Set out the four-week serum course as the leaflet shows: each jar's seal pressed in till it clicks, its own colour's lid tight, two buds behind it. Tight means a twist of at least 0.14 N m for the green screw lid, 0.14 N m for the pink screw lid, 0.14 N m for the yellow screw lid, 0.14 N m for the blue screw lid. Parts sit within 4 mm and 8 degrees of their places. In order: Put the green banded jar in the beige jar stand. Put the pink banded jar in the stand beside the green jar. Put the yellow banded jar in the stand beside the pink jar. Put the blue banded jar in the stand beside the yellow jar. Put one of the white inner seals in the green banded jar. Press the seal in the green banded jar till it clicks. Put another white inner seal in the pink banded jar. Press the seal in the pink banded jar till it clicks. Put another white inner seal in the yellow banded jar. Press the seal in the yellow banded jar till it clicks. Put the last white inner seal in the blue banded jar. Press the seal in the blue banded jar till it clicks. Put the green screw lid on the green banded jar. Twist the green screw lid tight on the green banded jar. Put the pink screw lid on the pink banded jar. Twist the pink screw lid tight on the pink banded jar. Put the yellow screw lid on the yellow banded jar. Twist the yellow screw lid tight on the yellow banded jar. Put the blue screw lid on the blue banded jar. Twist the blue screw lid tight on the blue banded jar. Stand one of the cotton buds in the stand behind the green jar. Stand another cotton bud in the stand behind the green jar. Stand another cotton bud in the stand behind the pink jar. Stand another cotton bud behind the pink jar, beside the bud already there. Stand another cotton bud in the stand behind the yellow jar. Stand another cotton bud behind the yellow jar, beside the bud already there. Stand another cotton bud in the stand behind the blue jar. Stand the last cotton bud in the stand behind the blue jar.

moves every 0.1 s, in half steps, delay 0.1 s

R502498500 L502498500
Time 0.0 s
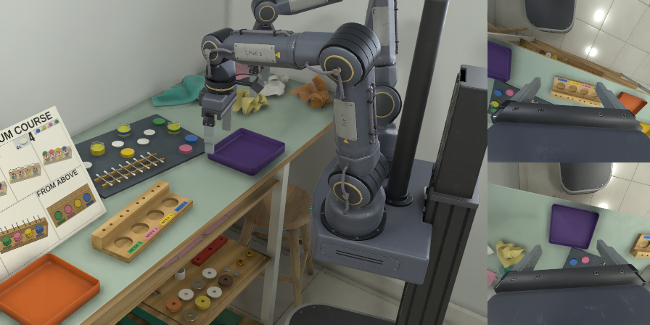C531 R524685663500600500470500405110e598604672 L497678571500600500469500405110e558602524

B500500502
B501500508
L502500498 B502499517
B503499525
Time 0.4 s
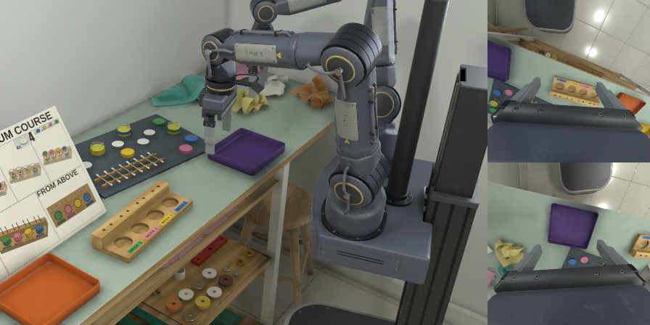C531 R522685662500600500471500404110e597604672 L497678569500600500471500404110e558602524

B503498533
B504498541
B505498548
B506498554
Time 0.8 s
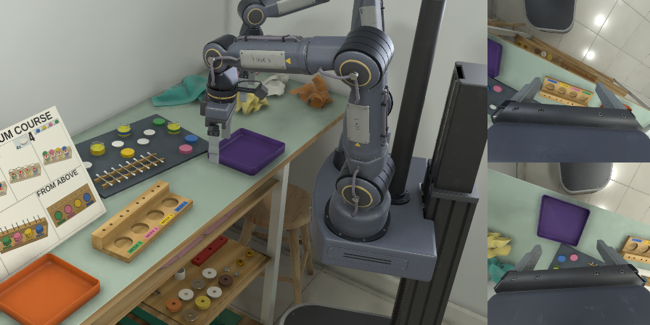C531 R512685652500600500484500401110e584604672 L499678557500600500483500401110e565602519

B507497561
B508497567
B508497570
B508497574
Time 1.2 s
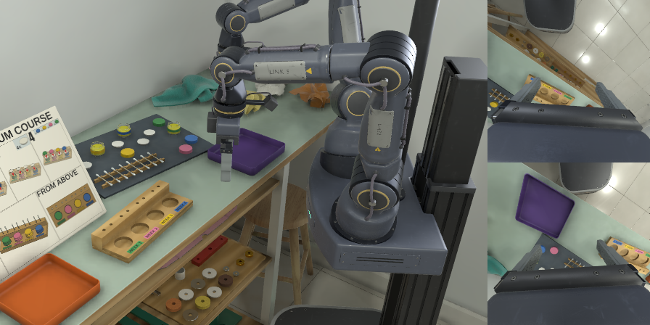C531 R500685637501600500501500400110e571604669 L503678541500600500500500400110e574602516

B508497578
B509497582
B509497581
R502500500 B509497581
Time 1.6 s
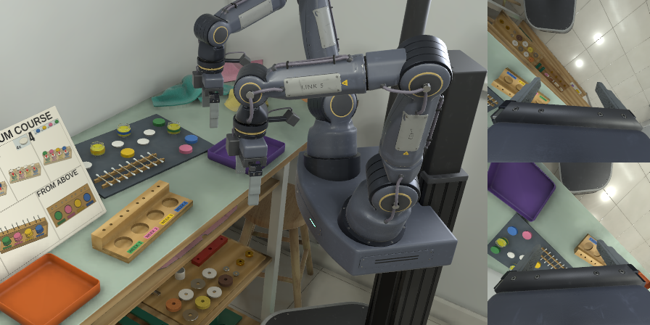C531 R489685612500600500525500403110e549604661 L515678520500600500524500403110e589602512

B509497582
B509497581
B509497581
B508497575
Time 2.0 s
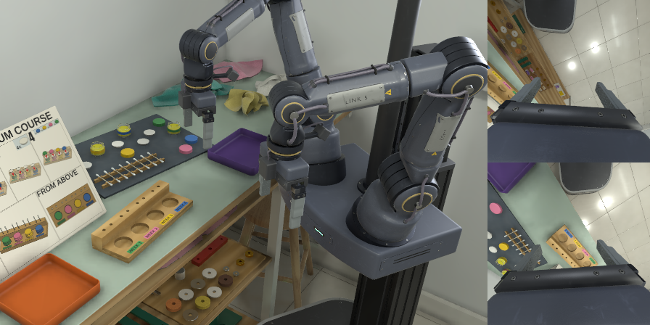C531 R483685585500600500548500412110e530604647 L531678501500600500547500412110e605602513

B508497572
B508497567
B507497564
B506498558
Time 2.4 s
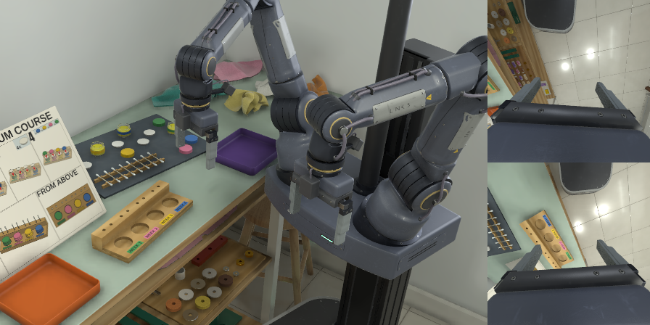C531 R484685558500600501567500426110e514604627 L550678488500600500566500425110e621602517

B505498551
B505498543
B504498536
B503499528
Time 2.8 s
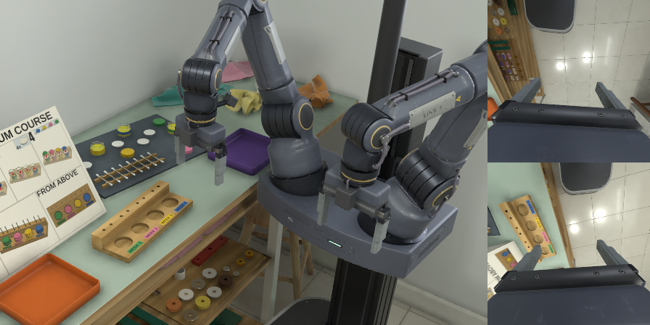C531 R487685545500600501576500435110e509604618 L562678483500600500575500434110e628602521

B502499521
B501499512
hold
hold
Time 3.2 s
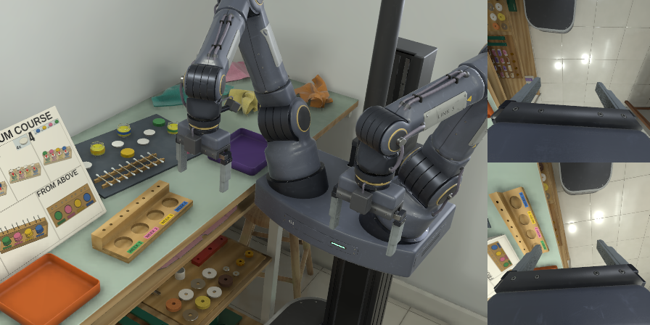C531 R489685539500600501579500439110e506604612 L567678482500600500579500438110e631602523

hold
R495504522500506500460
R485510545500512500460
R475514573500520500460
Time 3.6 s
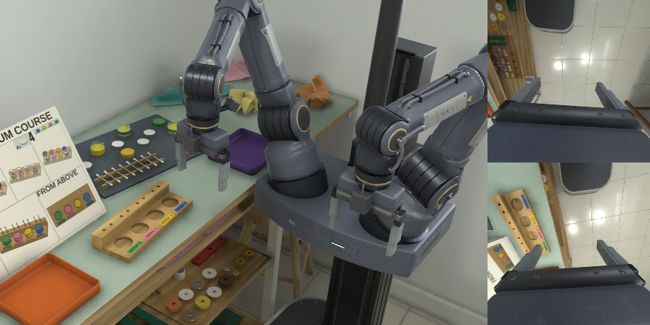C531 R488686542500600501577500436110e507604613 L567678482500600500579500438110e631602523

R468520592500526500500
R465524602500528500460
R466524600500526500469
R464526598500526500500
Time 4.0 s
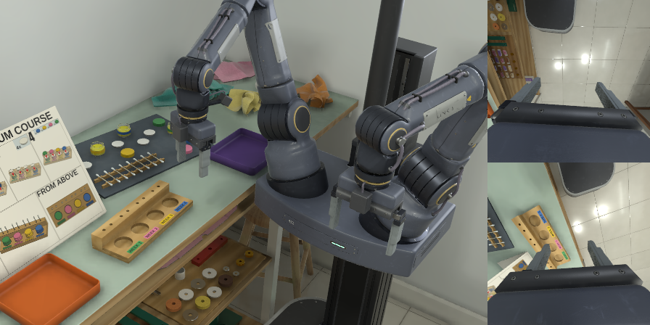C531 R481691562500600500564500423067e513603625 L567678482500600500579500438110e631602523

R462528598500526500500
R464528600502528500500
R468528600502528502500
R472528600500526502500
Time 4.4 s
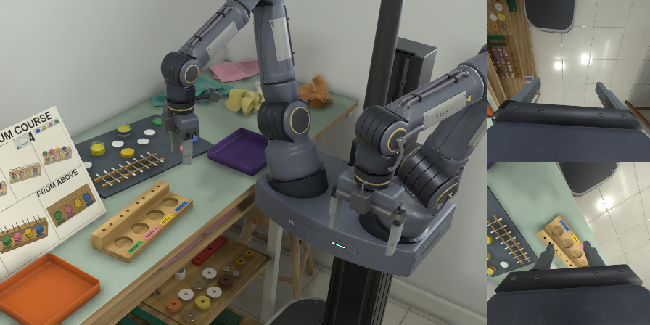C531 R472698586501600500544500410058e522602633 L567678482500600500579500438110e631602523

R476528601500526500500
R476526601502528500500
R478522599502528500500
R484524601502528502500
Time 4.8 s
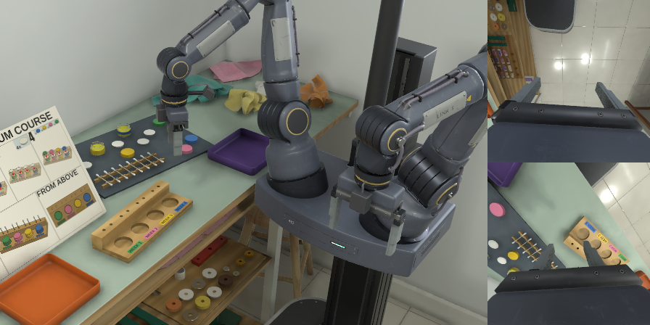C531 R468704605501600500527500404058e525602634 L567678482500600500579500438110e631602523

R489524604500528502500
R491522604500526500500
R491520606502528500500
R491518606502528500500
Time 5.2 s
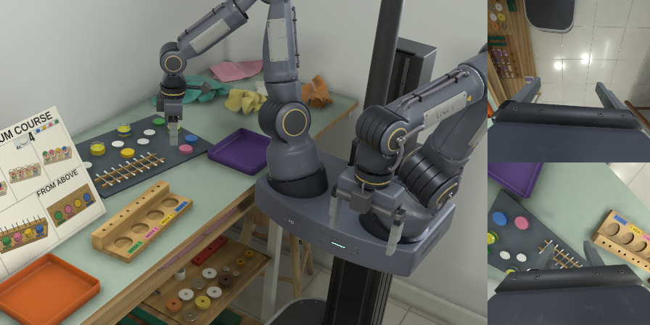C531 R465709628501600500507500400058e526601633 L567678482500600500579500438110e631602523

R489516604502526500500
R489518606502526500500
R489520610500528502500
R491518608500528502500
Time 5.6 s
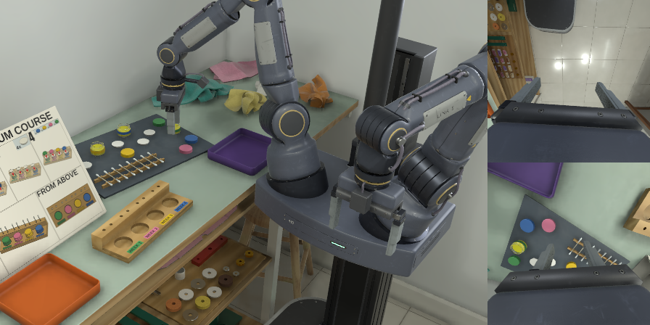C531 R463713651501600500486500401058e519602629 L567678482500600500579500438110e631602523

R493514606502526500500
R493516608502526500500
R491518604500528500500
R492522598500528500500
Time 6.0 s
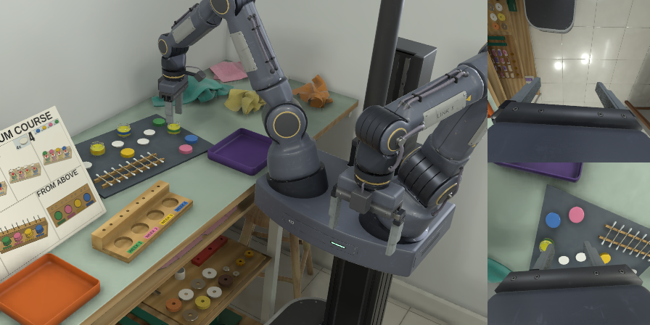C531 R461717674501600500466500406058e501608626 L567678482500600500579500438110e631602523

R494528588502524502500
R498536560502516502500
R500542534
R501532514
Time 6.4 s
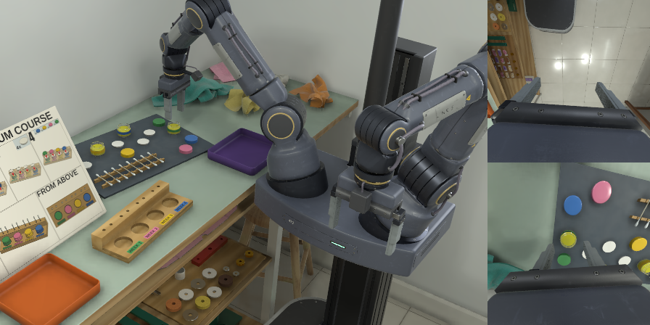C531 R460725691500600500452500412058e485620633 L567678482500600500579500438110e631602523

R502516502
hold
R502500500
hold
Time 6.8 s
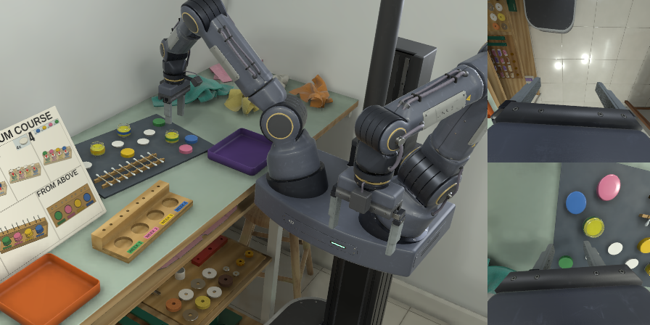C531 R460728691500600500452500412058e484622634 L567678482500600500579500438110e631602523

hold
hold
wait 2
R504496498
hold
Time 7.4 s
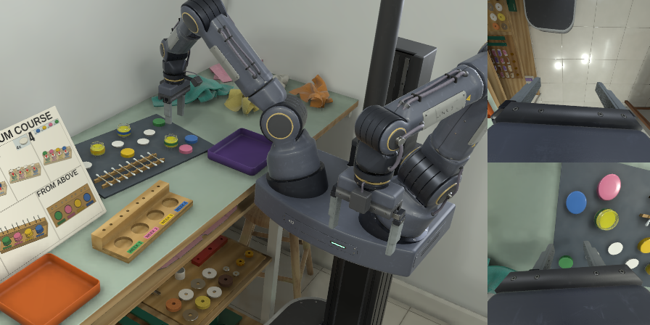C531 R460728691500600500452500412058e484622634 L567678482500600500579500438110e631602523

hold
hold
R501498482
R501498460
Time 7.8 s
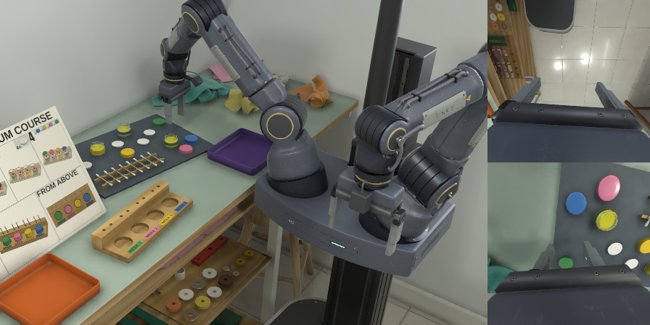C531 R460728691500600500452500412058e484621633 L567678482500600500579500438110e631602523

R500496444
R502496438
R500498432
R500500436
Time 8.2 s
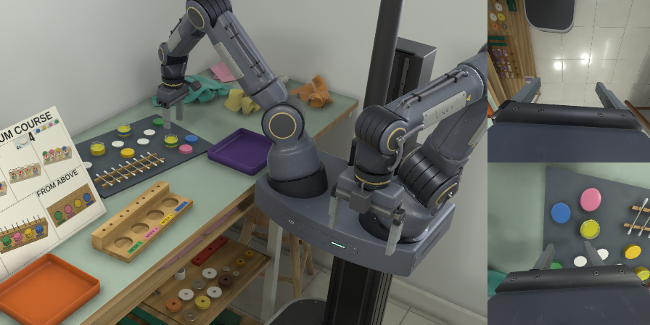C531 R460727678500600500452500412058e490615627 L567678482500600500579500438110e631602523

R499500452
R500500468
R501498486
R502498496
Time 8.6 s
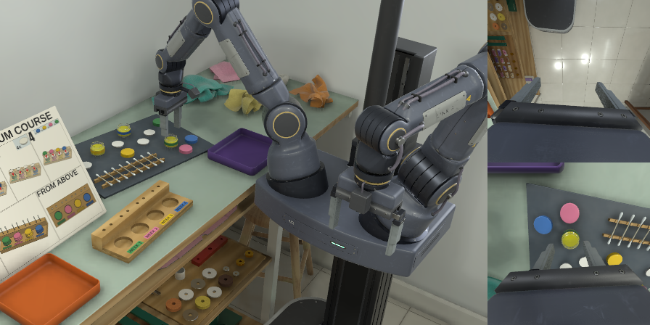C531 R459727669500600501452500412058e492613625 L567678482500600500579500438110e631602523

R502498500
hold
R502502500
R502516502
R502530502
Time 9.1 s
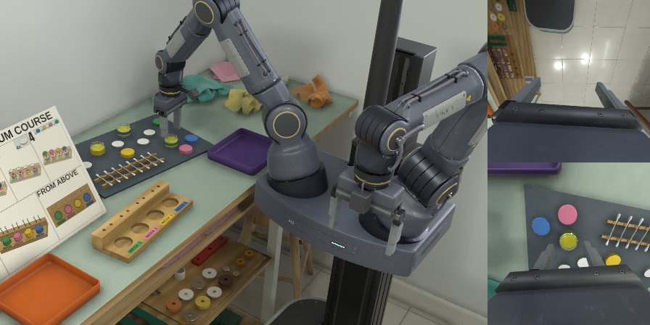C531 R459728669500600500452500412058e492613625 L567678482500600500579500438110e631602523

R502536502
R504532500
R502520500
hold
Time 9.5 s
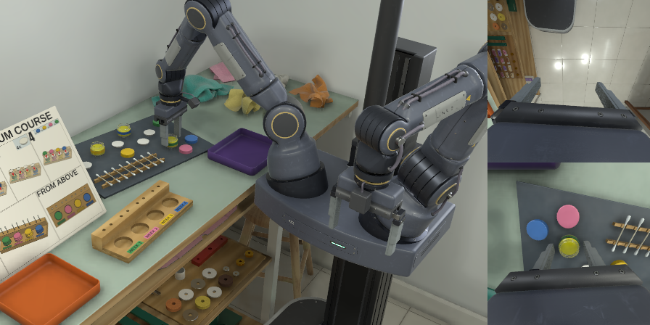C531 R459735669500600500452500412058e487617626 L567678482500600500579500438110e631602523

R502500502500500500500
R502500500500500500473
hold
hold
hold
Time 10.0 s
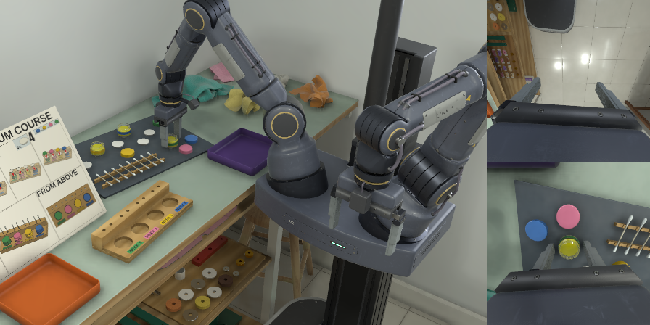C531 R459736669500600500452500412057e486617626 L567678482500600500579500438110e631602523

hold
hold
R502494500
R502474500
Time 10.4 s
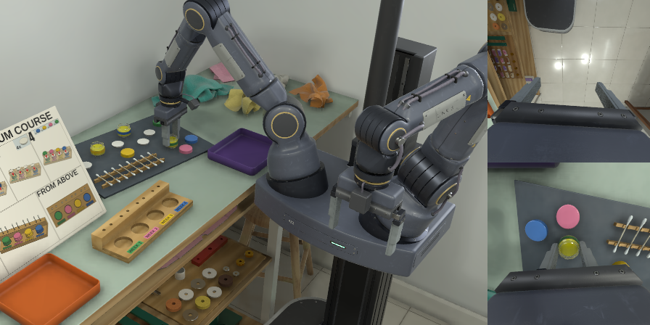C531 R459736669500600500452500412041e486617626 L567678482500600500579500438110e631602523

R500454494
R494440466
R490440435
R489456413
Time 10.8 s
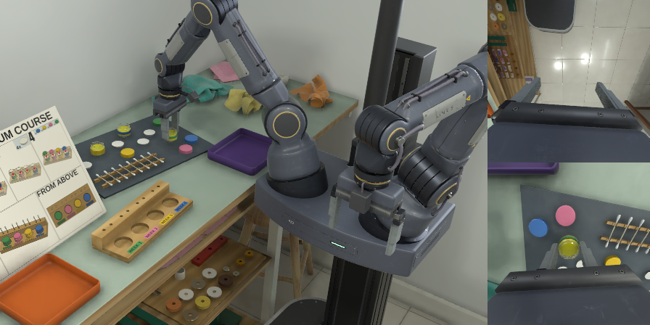C531 R458726664500600500452500412041e496610623 L567678482500600500579500438110e631602523

R490476401
R488488399
R488492401
R488494399
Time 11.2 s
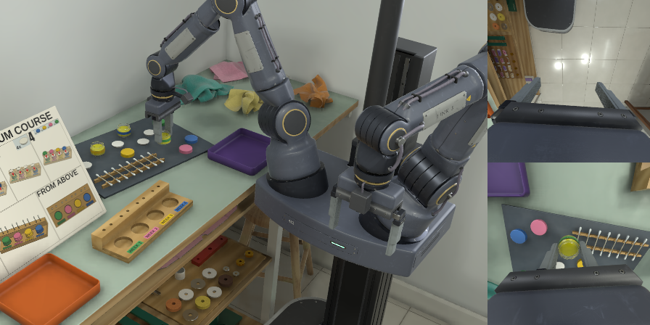C531 R455721643500600501452501412041e505605621 L567678482500600500579500438110e631602523

R490494401
R489492397
R489490395
R485490395
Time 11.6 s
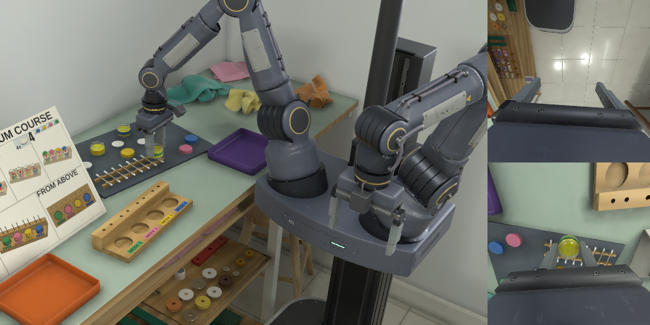C531 R452720624500600501452501412041e506604619 L567678482500600500579500438110e631602523

R483492397
R485492397
R490492399
R491490395
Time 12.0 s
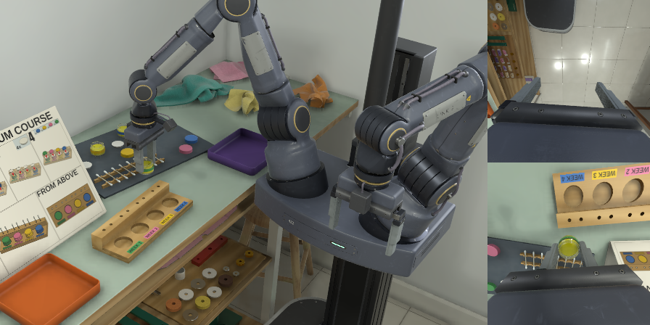C531 R448718601500600501452501412041e503605611 L567678482500600500579500438110e631602523

R490490397e492510441
R493490395
R495492395
R492494399
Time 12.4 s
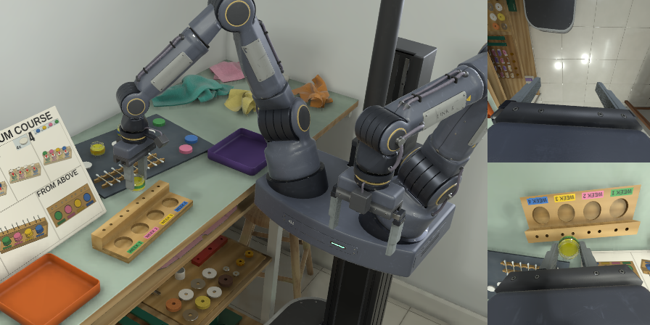C531 R446717577500600501452501412041e501607598 L567678482500600500579500438110e631603523

R488496399
R488498399
R490502411
R496520440
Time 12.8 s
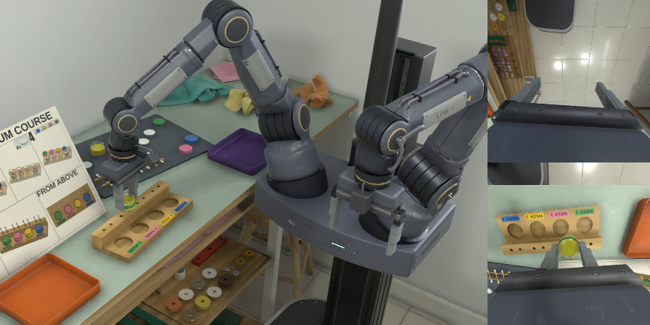C531 R443716555500600501452501412041e499612585 L567678482500600500579500438110e631602523

R500536470
R501530490498502500500
R500518500
R500506504
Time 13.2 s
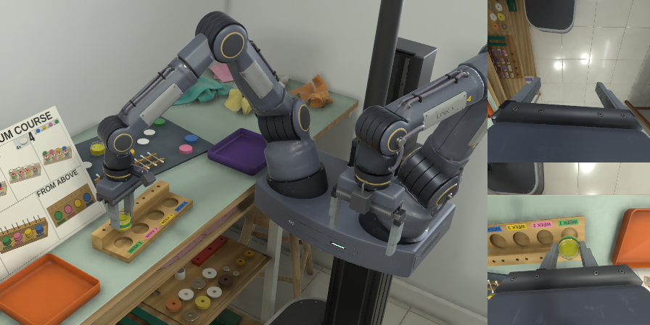C531 R442722545500600500452500412041e496616577 L567678482500600500579500438110e631602523

hold
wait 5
R502500502
hold
hold
